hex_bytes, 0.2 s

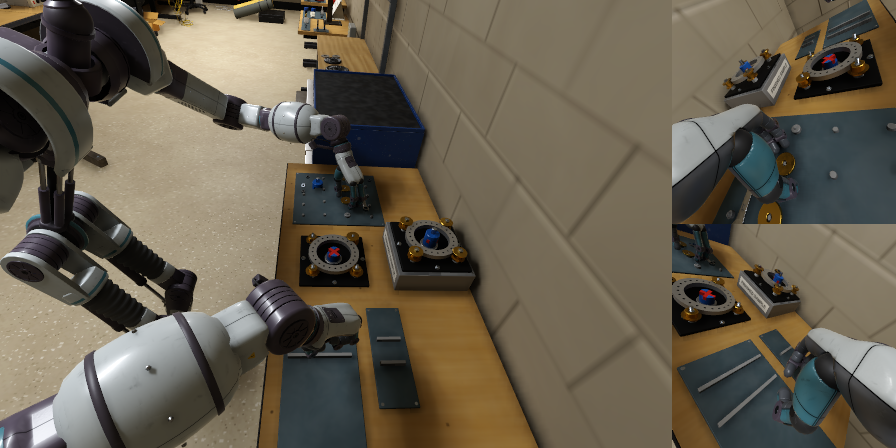R 42 651 344, -1 100 0, 89 1 46, 10, tips 24 37 133, 26 79 135, 8 54 93. L 99 726 958, -1 100 0, -65 -1 76, 56, tips 22 -19 153, 34 -96 155, 9 -96 154. Base. Camera 1554, 6 66 75, 100 -8 0

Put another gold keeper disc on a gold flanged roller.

800800800800800800EB18008008008008008008008008007FD80280780080080089F7FF7E180080081A800800813800800800800
